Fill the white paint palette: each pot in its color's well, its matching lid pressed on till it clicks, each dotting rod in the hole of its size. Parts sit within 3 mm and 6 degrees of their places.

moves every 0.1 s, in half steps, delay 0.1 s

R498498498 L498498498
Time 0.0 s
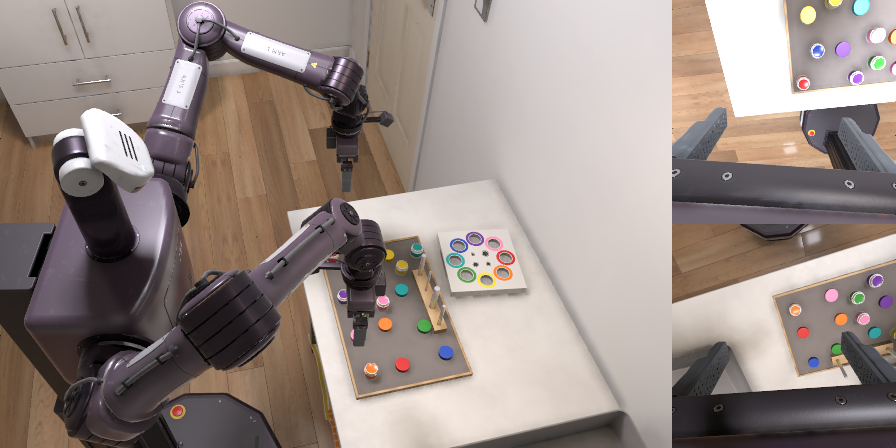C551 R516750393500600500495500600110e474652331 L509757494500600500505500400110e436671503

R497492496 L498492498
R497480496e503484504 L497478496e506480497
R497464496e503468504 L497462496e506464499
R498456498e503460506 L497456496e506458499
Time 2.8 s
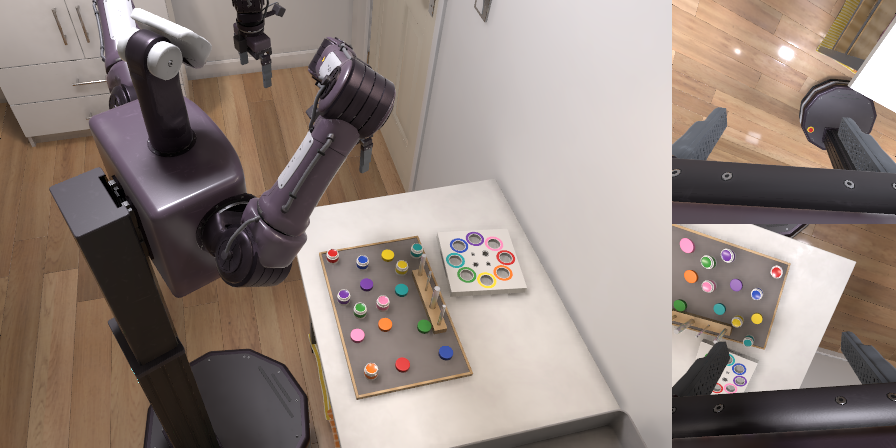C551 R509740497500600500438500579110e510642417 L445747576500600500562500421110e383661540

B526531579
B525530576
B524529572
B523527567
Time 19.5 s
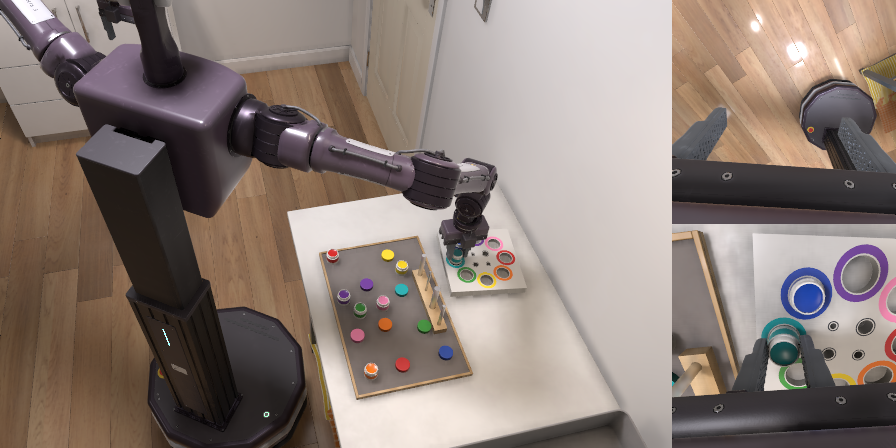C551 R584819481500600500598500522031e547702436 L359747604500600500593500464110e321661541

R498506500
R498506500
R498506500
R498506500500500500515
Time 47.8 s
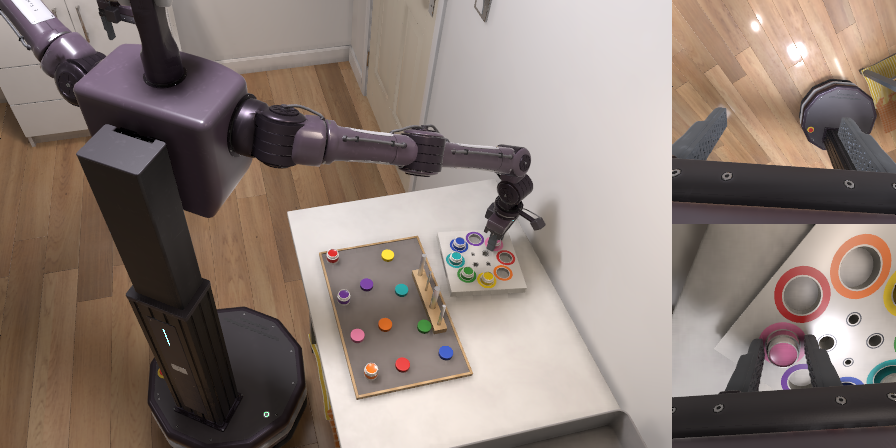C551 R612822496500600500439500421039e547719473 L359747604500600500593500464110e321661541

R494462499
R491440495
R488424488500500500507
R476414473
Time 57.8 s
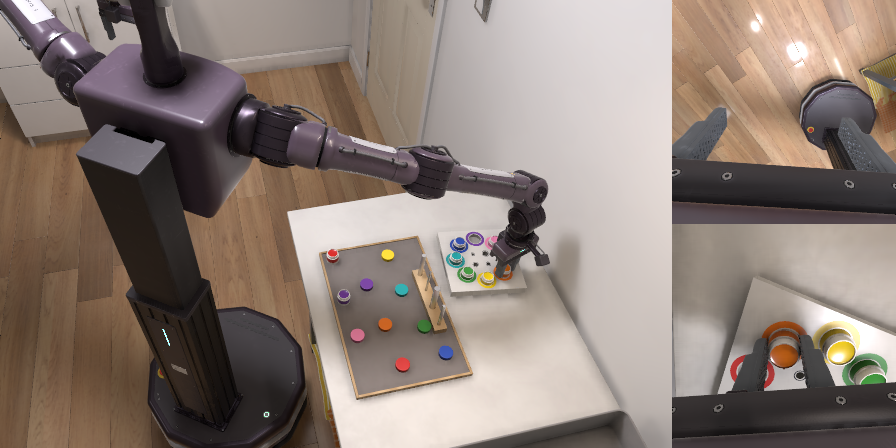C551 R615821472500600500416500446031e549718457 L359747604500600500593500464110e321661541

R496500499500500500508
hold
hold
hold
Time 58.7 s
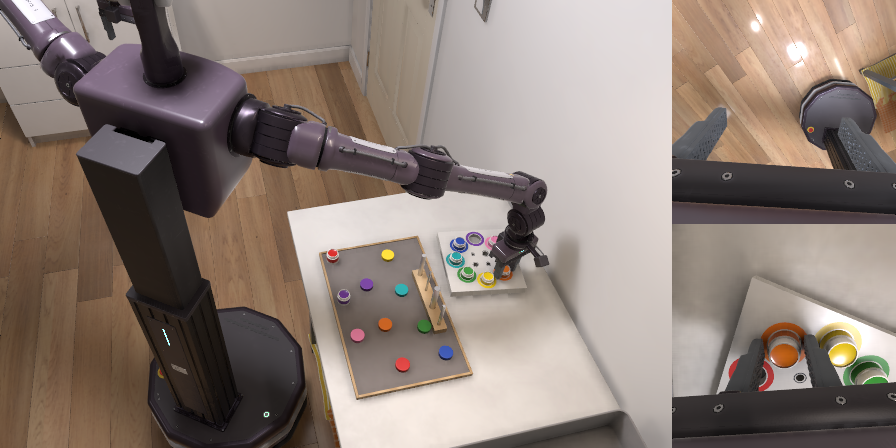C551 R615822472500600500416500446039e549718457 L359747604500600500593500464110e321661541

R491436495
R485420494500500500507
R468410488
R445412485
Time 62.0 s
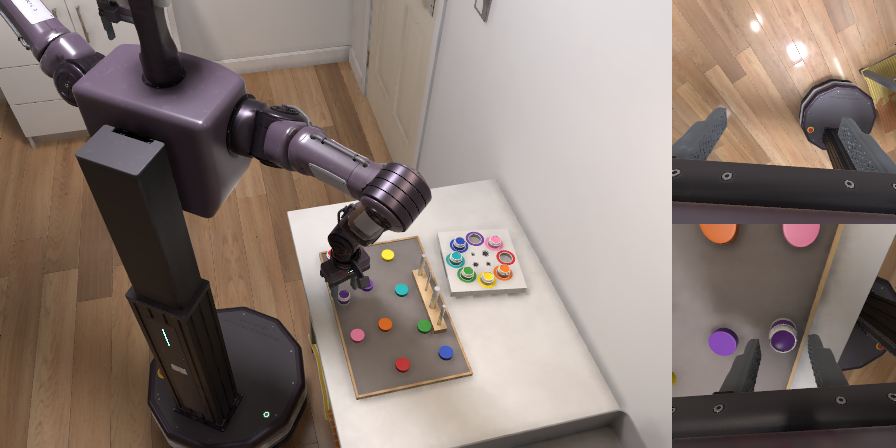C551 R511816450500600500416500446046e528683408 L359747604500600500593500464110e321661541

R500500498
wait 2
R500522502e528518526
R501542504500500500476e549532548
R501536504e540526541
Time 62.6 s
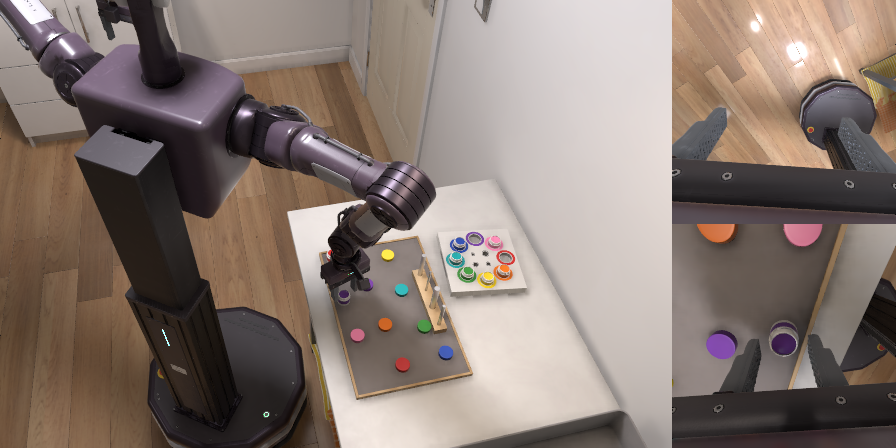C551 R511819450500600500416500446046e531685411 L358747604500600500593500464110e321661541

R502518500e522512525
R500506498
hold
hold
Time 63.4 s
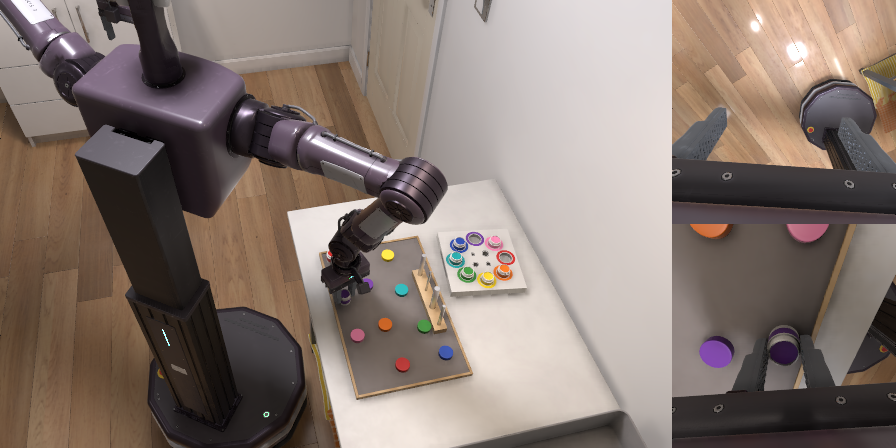C551 R511823450500600500416500446031e537689417 L359747604500600500593500464110e321661541

hold
R500486500
R503468504e489472493
R511456519
R522450539
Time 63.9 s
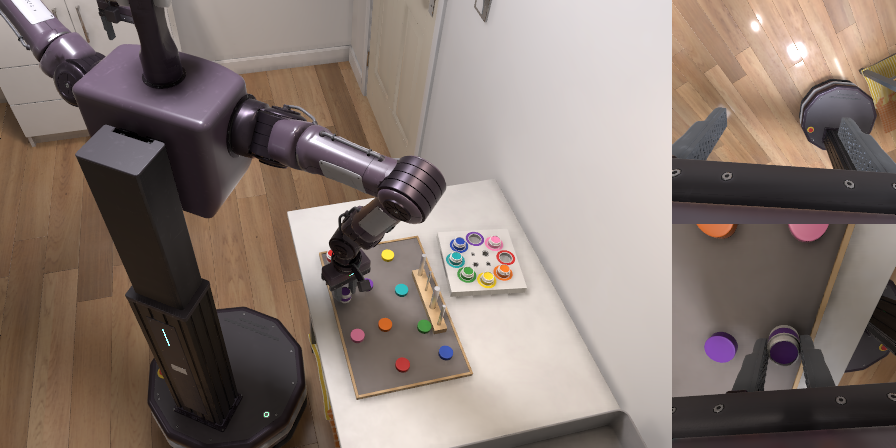C551 R512820451500600500416500446031e535685416 L359747604500600500593500464110e321661541

R541456559
R558468571
R571482573
R580494568
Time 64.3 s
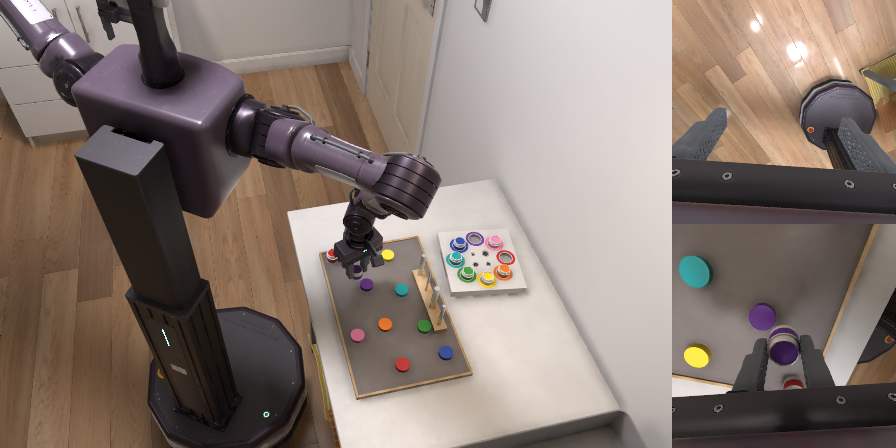C551 R520810463500600500416500446031e534684415 L358747604500600500593500464110e321661541

R587500561
R590500554
R594498550
R595498541
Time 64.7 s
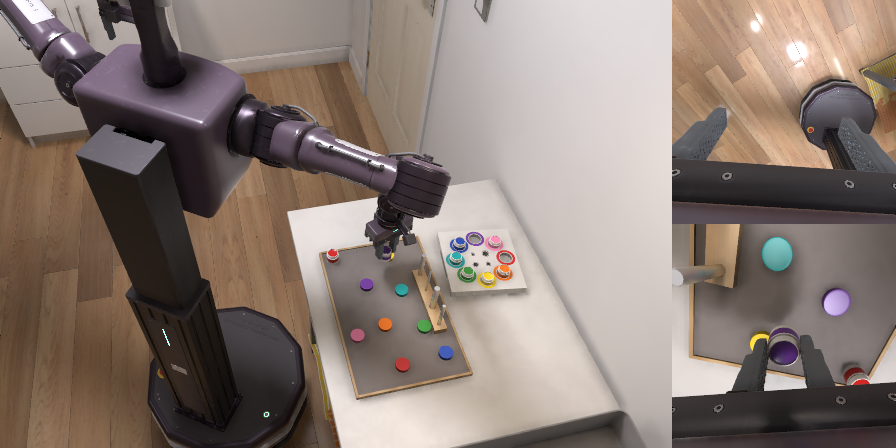C551 R539810477500600500416500446031e540690421 L359747604500600500593500464110e321661541

R598498537
R599498533
R599498529
R599498527
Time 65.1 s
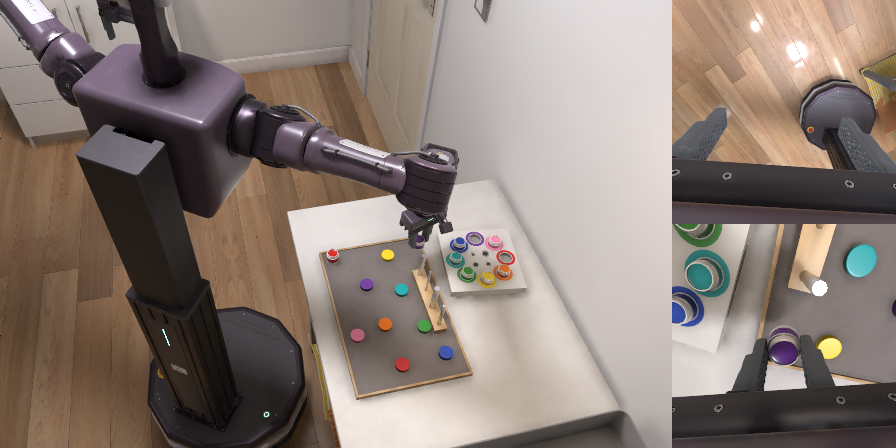C551 R561810486500600500416500446031e544696428 L359747604500600500593500464110e321661541

R599498529
R597498531
R594498535
R588500538
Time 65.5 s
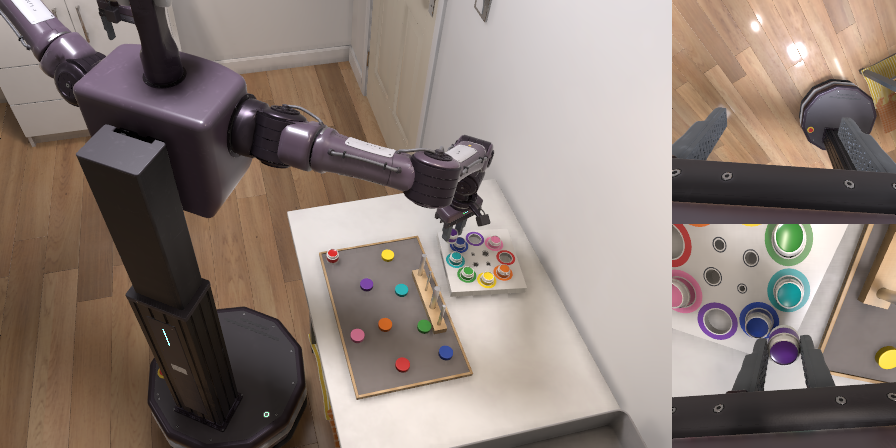C551 R583810492499600500416499446031e548703439 L359747604500600500593500464110e321661541

R567516529e509528576
R543528520e505524568
R523528509
R506524497
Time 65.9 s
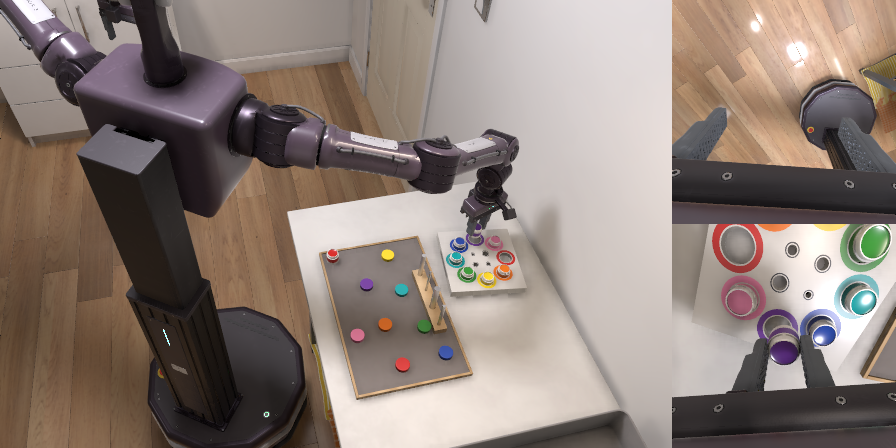C551 R599813500499600500416499446031e550710454 L359747604500600500593500464110e321661541

R499512496
hold
hold
hold
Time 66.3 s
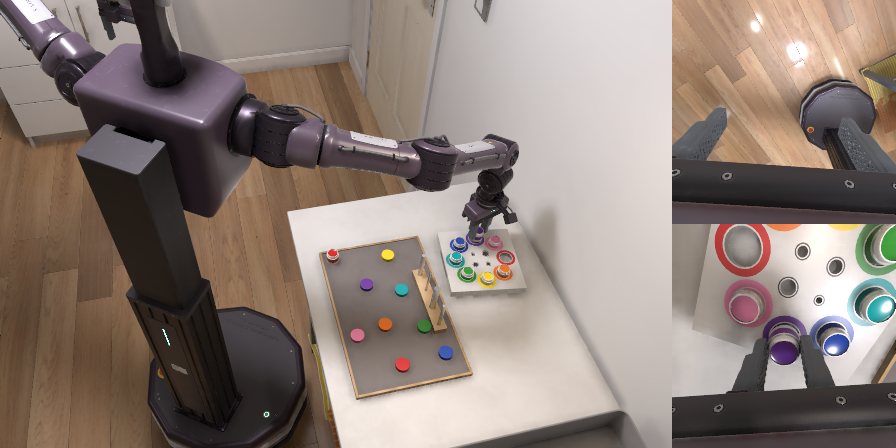C551 R600817499500600500416500446031e550712457 L359747604500600500593500464110e321661541

hold
R496498499
R496496499
hold
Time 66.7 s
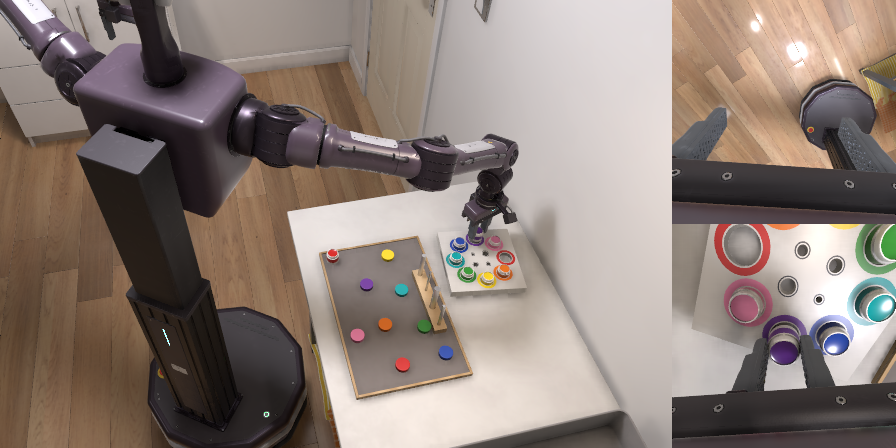C551 R600817500500600500416500446031e550712456 L359747604500600500593500464110e321661541

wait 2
R496500501
R496504501
R498508498
R497508496
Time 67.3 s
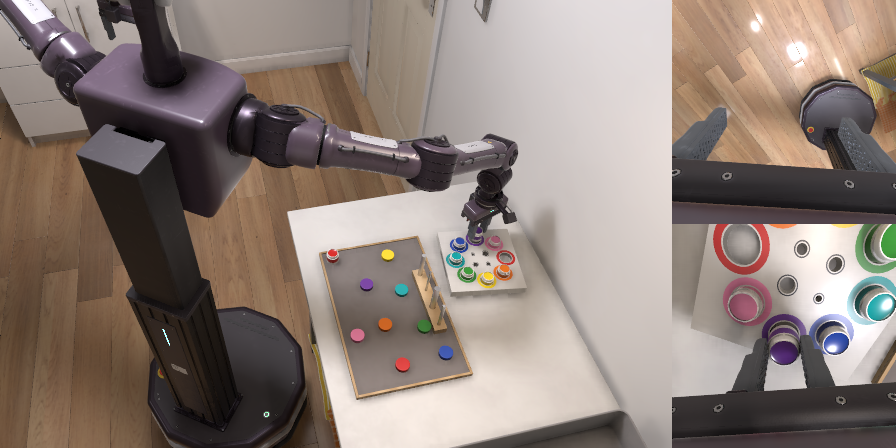C551 R599817500500600500416500446031e550712457 L359747604500600500593500464110e321661541

R496508499
R496508501
R498508500
R498506498
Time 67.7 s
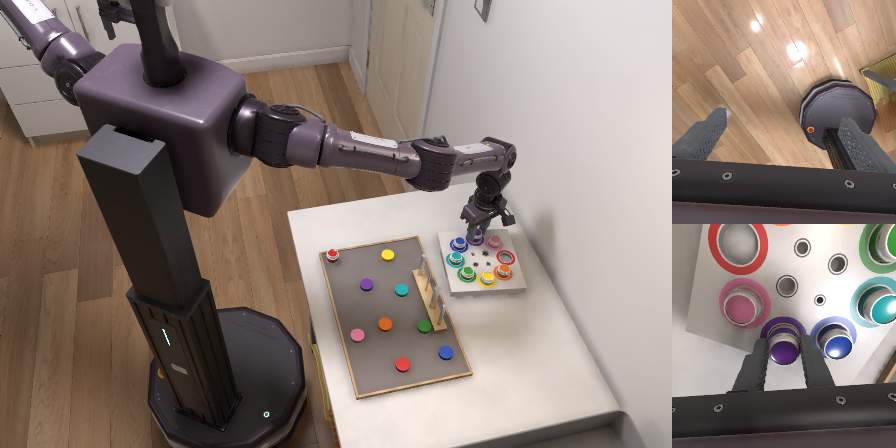C551 R599820500500600500416500446031e550713458 L359747604500600500593500464110e321661541

R498504498
R498504498
R498504498500500500514
R498502498500500500508
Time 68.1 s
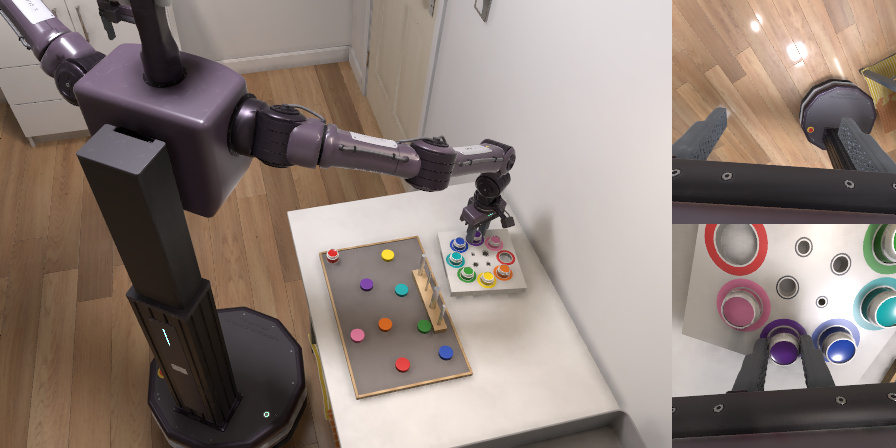C551 R599821500500600500416500446031e550714458 L359747604500600500593500464110e321661541

hold
hold
hold
hold
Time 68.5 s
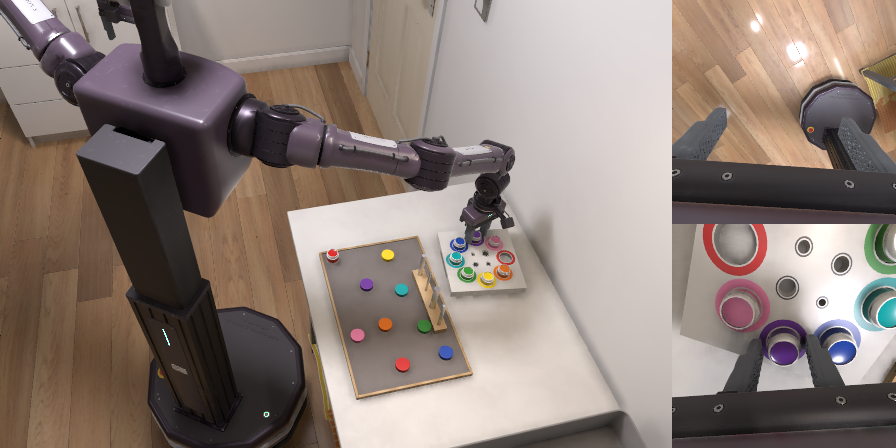C551 R599822500500600500416500446039e550714459 L359747604500600500593500464110e321661541

hold
hold
R500482500
R498466500
R490448497
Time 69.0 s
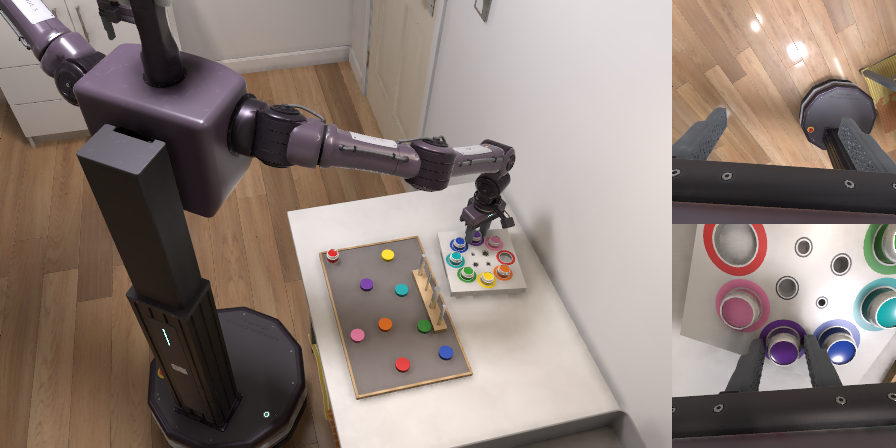C551 R600821500500600500416500446039e550714458 L359747604500600500593500464110e321661541

R477438493500500500507
R445450485498502498500
R414472480498504498500
R400488478496506499500
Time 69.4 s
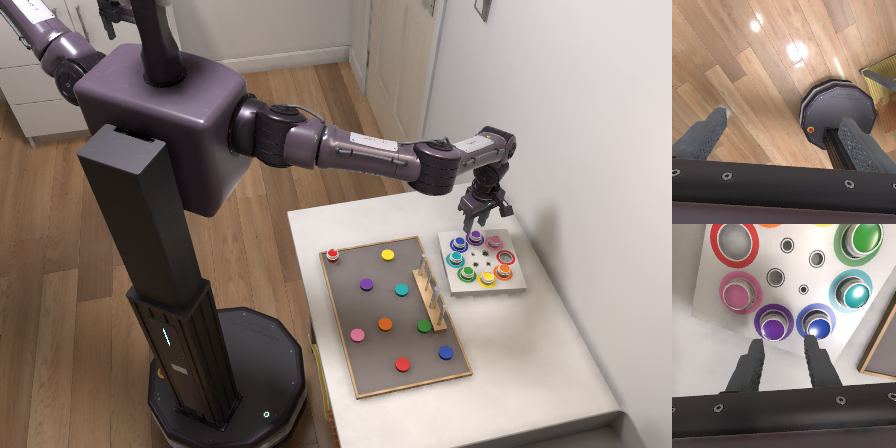C551 R594810499501600499415500447044e550707448 L359747604500600500593500464110e321661541

R396496480496506499500
R397498484496506499500
R399496482496506499500
R398496480496506499500
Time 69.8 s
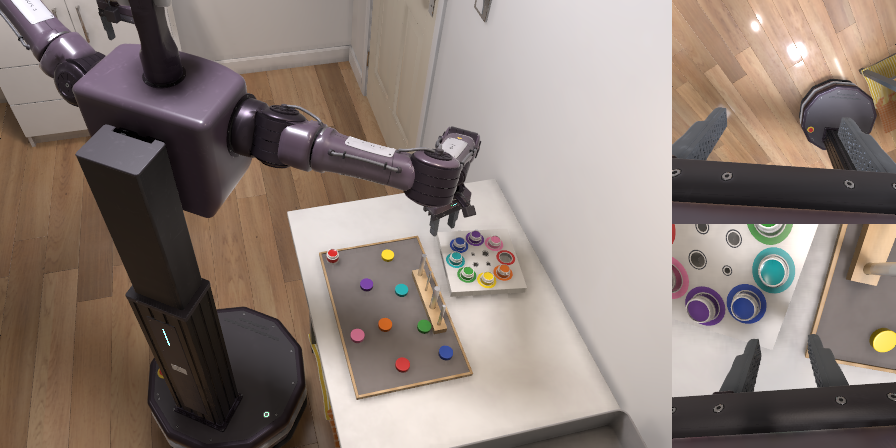C551 R572808495502600496413500451046e547701437 L359747604500600500593500464110e321661541

R396498478496506499500
R396498478496504499500
R396498478496504499500
R398500480496506499500
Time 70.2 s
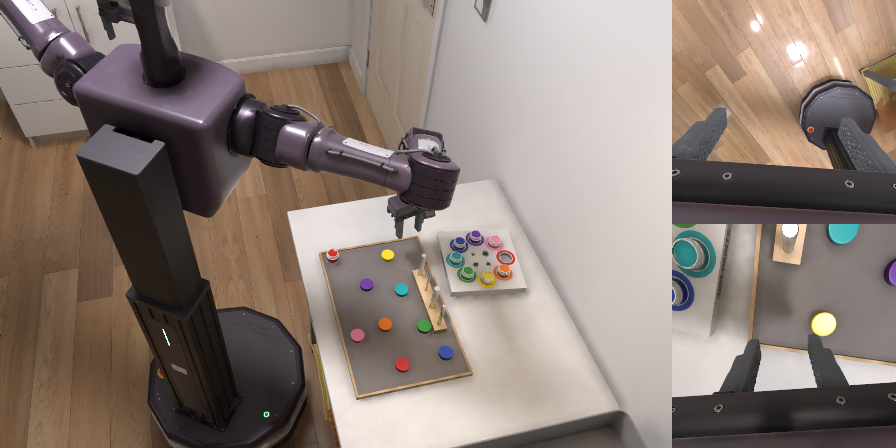C551 R549808491504600493411500454046e546699433 L359747604500600500593500464110e321661541

R398500480494506499500
R397502482494506499500
R397504482496506499500
R400508480496504499500
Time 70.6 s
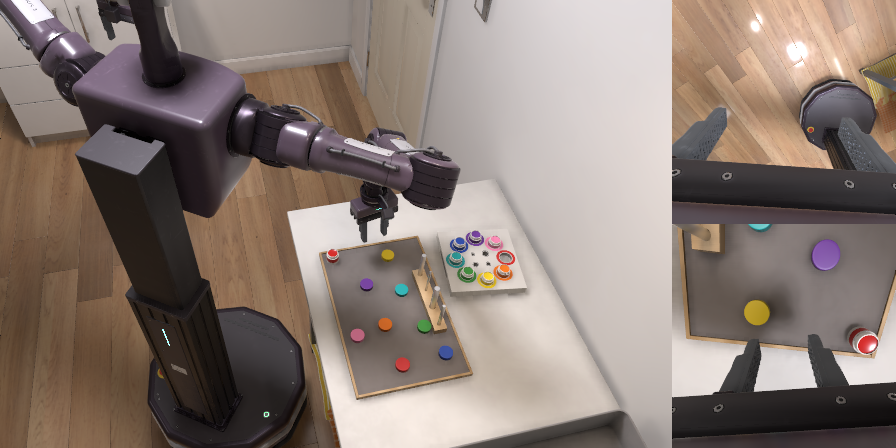C551 R526808487505599489409500458046e547701436 L359747604500600500593500464110e321661541

R408514480496504499500
R427520484e505540554
R445524485498502500500e504532546
R471524492
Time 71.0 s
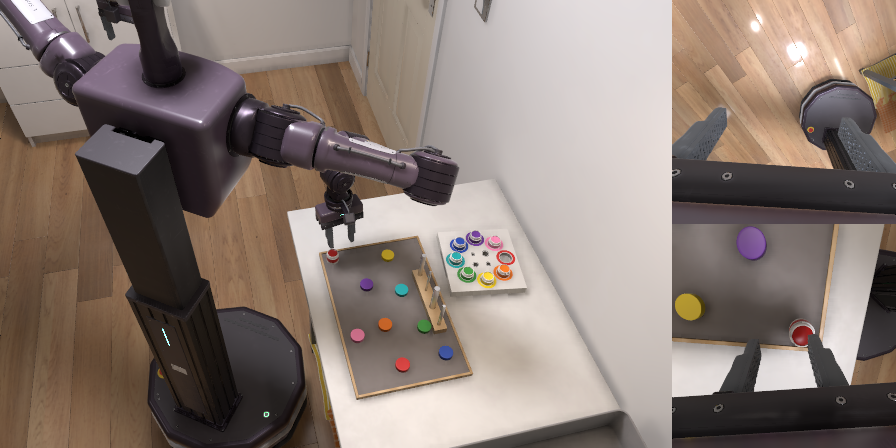C551 R507811483506599486408500461046e549710446 L358747604500600500593500464110e321661541

R489522493
R499512496
R500504498
hold
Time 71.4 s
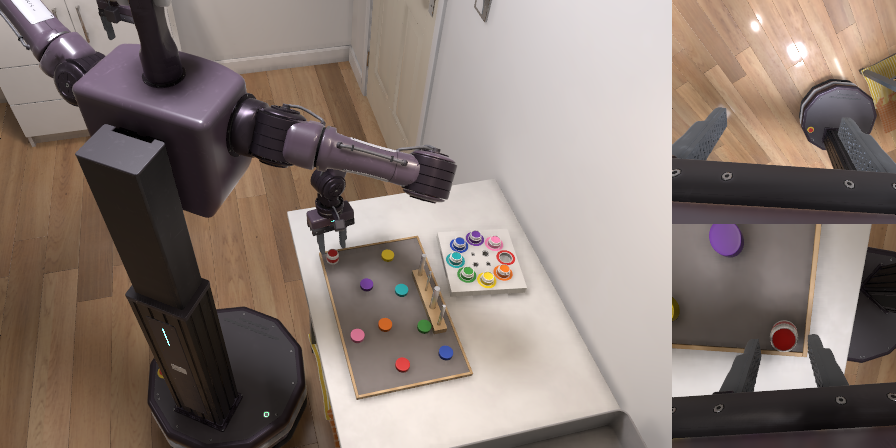C551 R503815482506599485408500462046e549713449 L359747604500600500593500464110e321661541

hold
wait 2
R502500498
hold
hold
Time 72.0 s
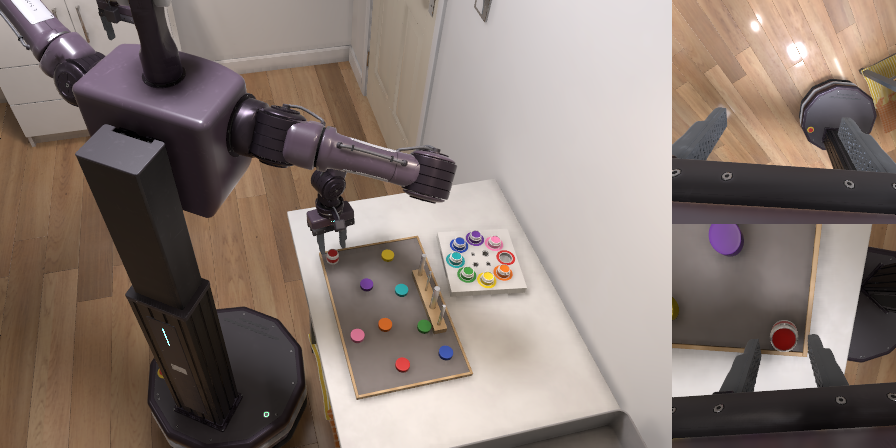C551 R503815482506599485408500461046e549713449 L359747604500600500593500464110e321661541

R500500498
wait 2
R502524498
R502544498500500500476
R502536498
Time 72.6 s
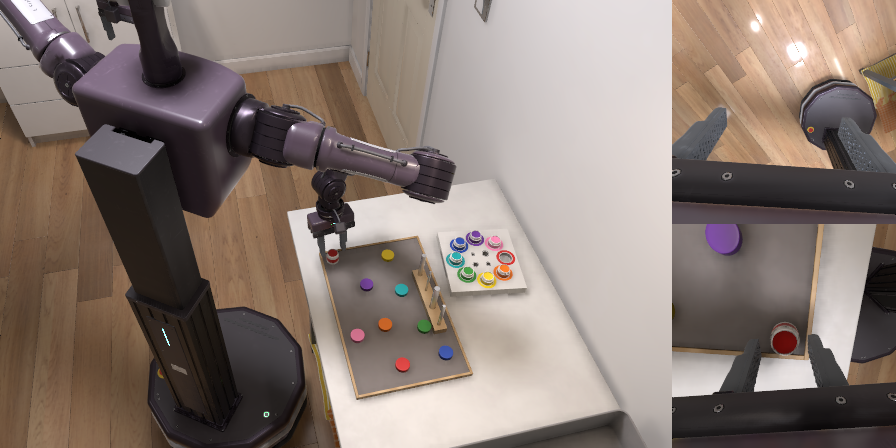C551 R503819482506599485408500461046e549714450 L358747604500600500593500464110e321661541

R500518498
hold
hold
R500500498
